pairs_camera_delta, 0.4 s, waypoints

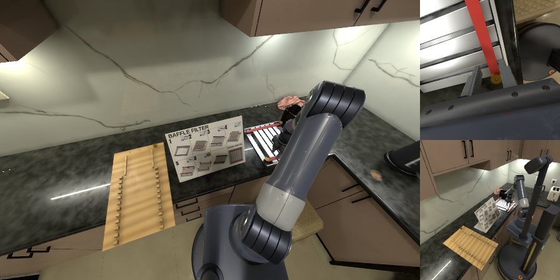R 388 83 829, 0 62 78, 29 75 -59, 34. Base. Head 0 52. Camera 787, 0 -62 -78

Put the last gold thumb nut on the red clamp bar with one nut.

position x=-5 y=-2 z=-9 rotation rx=-0.1 ry=-0.1 rz=+0.0 grip=+5 | head pan=+0.0 tilt=-0.1
